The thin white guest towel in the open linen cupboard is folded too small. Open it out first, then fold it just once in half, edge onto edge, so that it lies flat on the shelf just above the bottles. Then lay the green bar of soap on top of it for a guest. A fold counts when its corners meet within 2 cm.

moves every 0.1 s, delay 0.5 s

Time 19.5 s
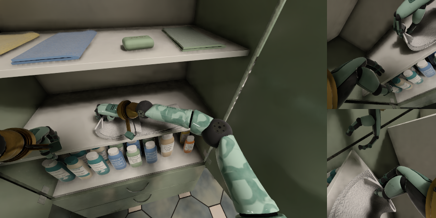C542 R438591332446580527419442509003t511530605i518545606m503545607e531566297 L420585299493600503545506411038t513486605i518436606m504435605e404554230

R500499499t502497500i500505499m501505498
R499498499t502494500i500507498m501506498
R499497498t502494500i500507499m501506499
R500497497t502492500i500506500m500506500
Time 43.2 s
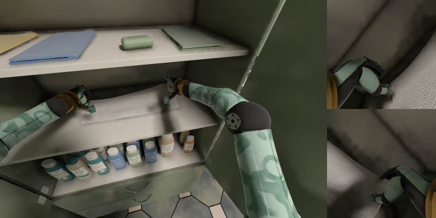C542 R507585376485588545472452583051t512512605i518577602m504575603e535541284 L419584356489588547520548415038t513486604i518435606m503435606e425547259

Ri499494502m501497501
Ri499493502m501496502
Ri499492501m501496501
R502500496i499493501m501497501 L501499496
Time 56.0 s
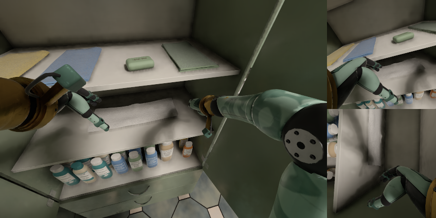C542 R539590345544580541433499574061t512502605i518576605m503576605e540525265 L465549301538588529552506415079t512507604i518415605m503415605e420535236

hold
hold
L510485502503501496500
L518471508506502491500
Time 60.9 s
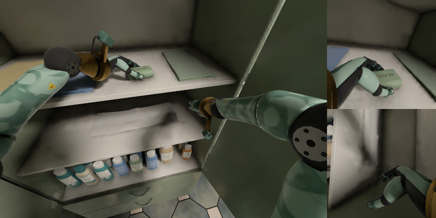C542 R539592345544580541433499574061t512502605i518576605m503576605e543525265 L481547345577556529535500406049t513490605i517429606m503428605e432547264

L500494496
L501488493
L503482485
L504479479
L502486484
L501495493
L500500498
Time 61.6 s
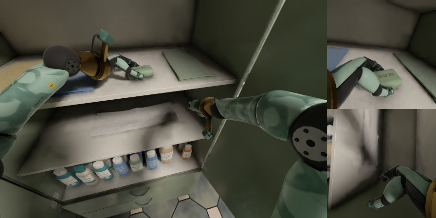C542 R539592345544580541433499574061t512502605i518576605m503576605e543525265 L481545344577556529535500406049t513490605i517429606m503428605e433546263

hold
L500500495
L504496476500498500500
L507492456499496501500
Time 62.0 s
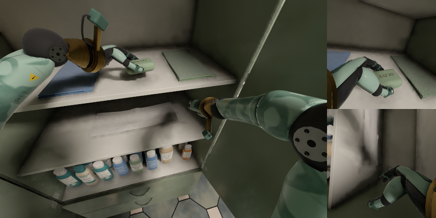C542 R539592345544580541433499574061t512502605i518576605m503576605e543525265 L482538339577556530536500407049t513490605i517429606m503428605e433542261

L508494447498495503500
L509500447497495504500
L511509451495495505500
L511519457493495507500
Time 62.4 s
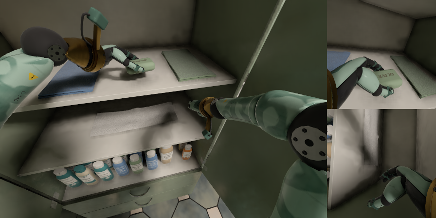C542 R539592345544580541433499574061t512502605i518576605m503576605e543525264 L483538337577556530536500407049t513490605i517429606m503428605e431541257

L509531467491496509500
L507540476490497510500
L504545488490499509500
L500547499491500508500
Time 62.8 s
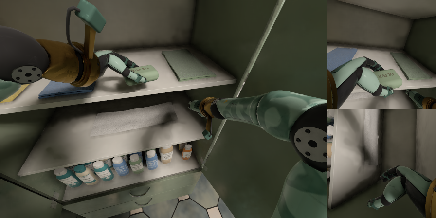C542 R539592345544580541433499574061t512502605i518576605m503576605e543526266 L486537316572560534543499410049t513490605i517429606m503428605e426534245

L496547509492501507500
L493546515493501505500
L491543521495501503500
L489540525498502502500
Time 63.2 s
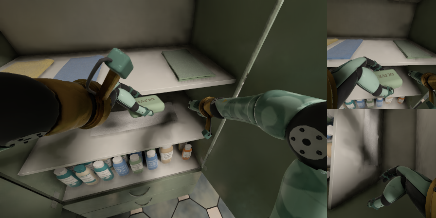C542 R539592345544580541433499574061t512502605i518576605m503576605e542526266 L490552303561573530550494413049t513490605i517429606m503428605e427532242

L486537528500502500500
L484535531502502499500
L483531534504501497500
L482528536505501496500
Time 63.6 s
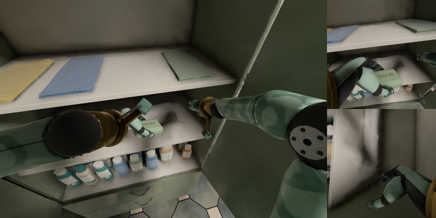C542 R539592345544580541433499574061t512502605i518576605m503576605e542526266 L488574308555581520549488414049t513490605i517429606m503428605e427537250

L480525537507501495500
L479523539508500493500
L479520540510499491500
L478518541511498490500
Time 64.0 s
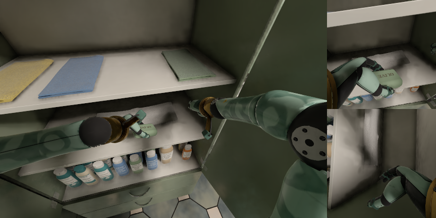C542 R539592345544580541433499574061t512502605i518576605m503576605e543526265 L482590321556581518546488412049t513490605i517429606m503428605e424546258

L477516541512497490500t500484498i501511499m500507498
L479515540511496490500
L485517532508497493500e518531517
L491518525505498497500e517540513
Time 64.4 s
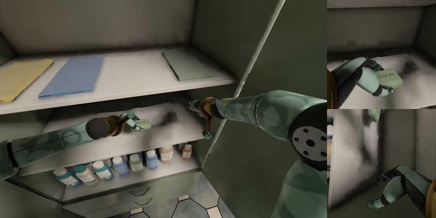C542 R539592345544580541433499574061t512502605i518576605m503576605e543525265 L474601339564573524544492411049t513490605i517429606m503428605e422558264

L493519520503498499500
R500500498 L495517511
L497513504
L498508500
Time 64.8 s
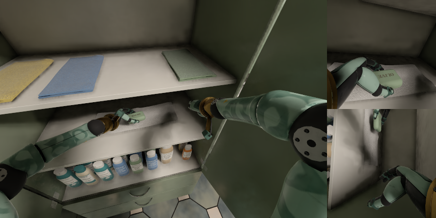C542 R539592345544580541433499574061t512502605i518576605m503576605e543525265 L466609357573559536546498411049t512491605i518429606m503429605e426571270

L499504497
L500501496
Lt502483498i499511499m500508500
hold
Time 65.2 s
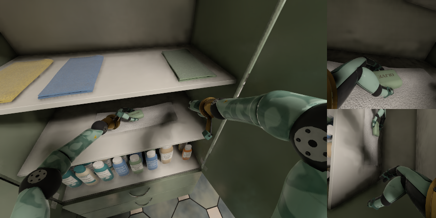C542 R539592344544580541433499574061t512502605i518576605m503576605e543525264 L463618365573556538547500412049t512491605i518429606m503429605e432585273

hold
Lt501485498i500510499m500507499
Lt500491499i500506499m500504499
Lt500503500i500497500m500497500
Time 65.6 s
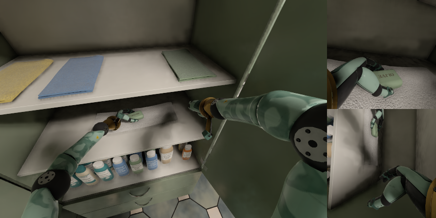C542 R539592344544580541433499574061t512502605i518576605m503576605e543525265 L462620366573556539547500412049t512491605i518429606m503429605e433587274

Lt500505500i500495500m500495500
Lt500506500i500494500m500495500
Li500497500m500495500
Lt500502500
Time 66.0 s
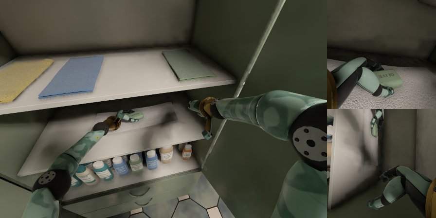C542 R539592345544580541433499574061t512502605i518576605m503576605e543525265 L462620366573556539547500412049t513491605i518430606m503429605e433587274

hold
Lt500502500i500498500m500495500
hold
L501497495t500504500i500495500m500493500
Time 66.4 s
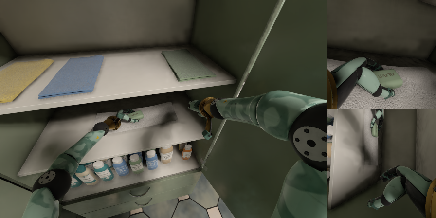C542 R539592345544580541433499574061t512502605i518576605m503576605e543525265 L462620366573556539547500412059t513496605i518425606m503425605e433587274

L501493495
L503482492t500505500i500495500
L504469484500500501500m500499500
L504469477500500504500m500501500
L503483473498500507500
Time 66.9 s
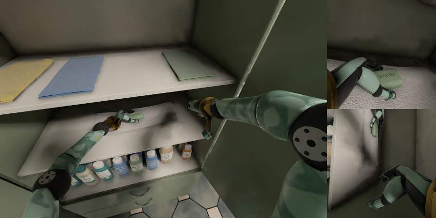C542 R539592345544580541433499574061t512502605i518576605m503576605e543525265 L462620366573556539547500412065t513499605i518422606m503420605e433587274

L503494471497499508500
L504497470498499508500
L504496466498500511500
L503496461497500514500
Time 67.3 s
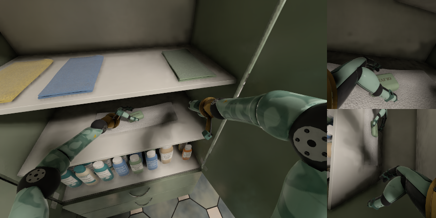C542 R539592344544580541433499574061t512502605i518576605m503576605e543525264 L463610363572557539547501412075t513504605i518417606m503416605e428572271

L503496459498500516500
L504496459498501516500
L504497459498501516500
L504498461499501516500
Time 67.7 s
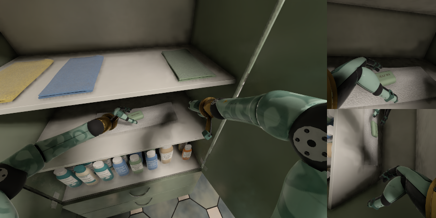C542 R539592345544580541433499574061t512502605i518576605m503576605e543525265 L463607352563567538548504413075t513505605i518417606m503417605e421565266

L503499475499501511500
hold
L500501498
hold
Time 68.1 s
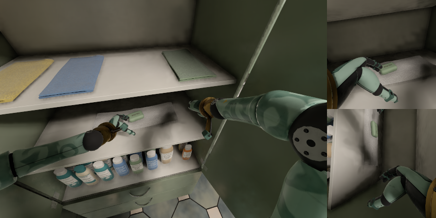C542 R539592345544580541433499574061t512502605i518576605m503576605e543525265 L464605335546581537547513413075t513505605i518417606m503417605e417557259

hold
hold
hold
hold
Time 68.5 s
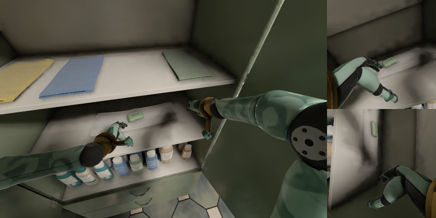C542 R539592345544580541433499574061t512502605i518576605m503576605e542526266 L464605327536586536544518412075t513505605i518417606m503417605e417554258

hold
hold
hold
hold
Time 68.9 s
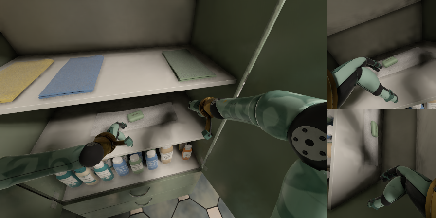C542 R539592345544580541433499574061t512502605i518576605m503576605e543526265 L464605326536586536544518412075t513505605i518417606m503417605e417554257

hold
hold
hold
hold
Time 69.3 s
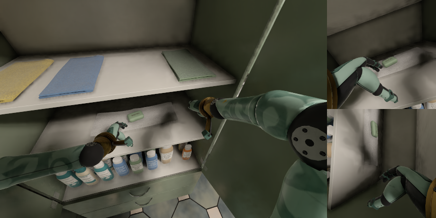C542 R539592345544580541433499574061t512502605i518576605m503576605e543526265 L464605326536586536544518412075t513505605i518417606m503417605e417554257

hold
hold
hold
hold
